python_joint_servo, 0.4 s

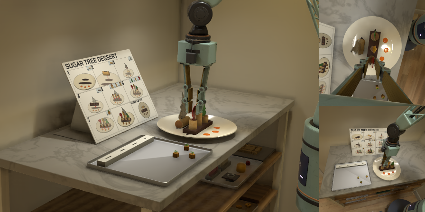R joints -6 19 130 1 31 119, 564 60 107, 0 0 -100, -92 40 0, 25. Torso joints 19. Base. Camera 583 1933 608, 6 -96 -26, -100 -7 4
arm.servo_j([-0.109, 0.337, 2.267, 0.010, 0.537, 2.082])
arm.gripper.move(0.025)
torso.move(0.019)
base.move(0.000, 0.000, 0.000)

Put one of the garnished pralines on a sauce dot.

arm.servo_j([-0.109, 0.313, 2.252, 0.009, 0.576, 2.082])
